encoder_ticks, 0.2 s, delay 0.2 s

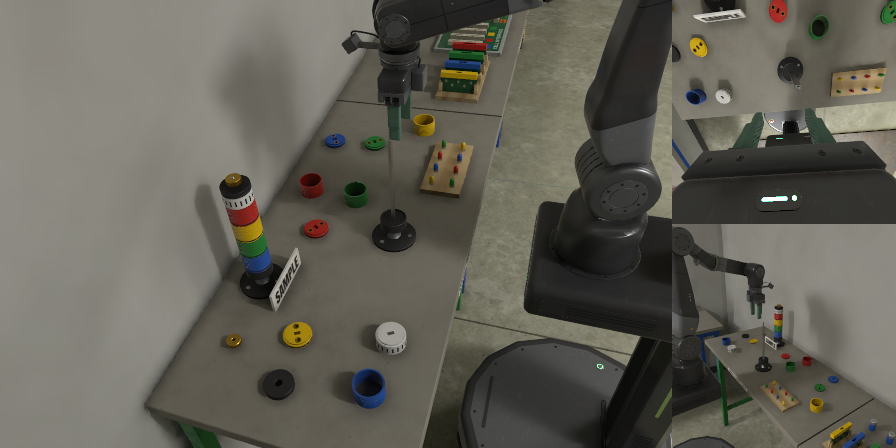R joints -12 11 93 0 75 12, 437 14 329, 1 0 -100, 0 -100 0, 60. Torso joints 520. Base. Camera 200 856 911, 31 -66 -69, -94 -34 -10
1911,2175,3111,2048,2902,2188,60,520,0,0,2048

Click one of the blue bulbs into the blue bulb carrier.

2016,2186,3131,2050,2872,2137,52,520,0,0,2048
